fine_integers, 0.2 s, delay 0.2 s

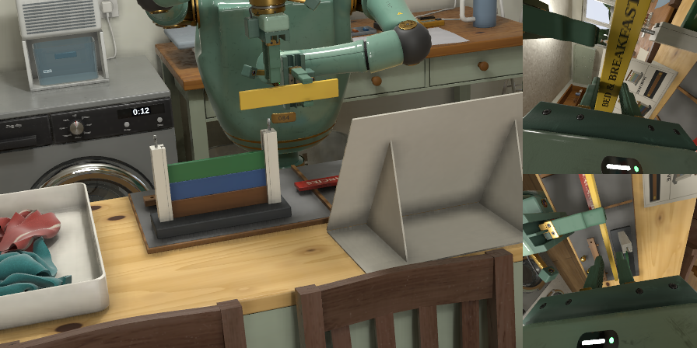R 557 -55 1139, 0 0 -100, 99 17 0, 23. L 541 11 1095, 99 17 -1, -1 0 -100, 35. Camera 2184 -195 1550, -93 6 -35, 9 99 -7
55709,-5493,113942,20236,24018,-32,2317,54137,1055,109549,-12959,10869,-10797,3481

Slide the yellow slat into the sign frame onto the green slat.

55759,-5495,110442,20246,24013,-30,2081,54164,1079,109538,-12966,10867,-10794,28
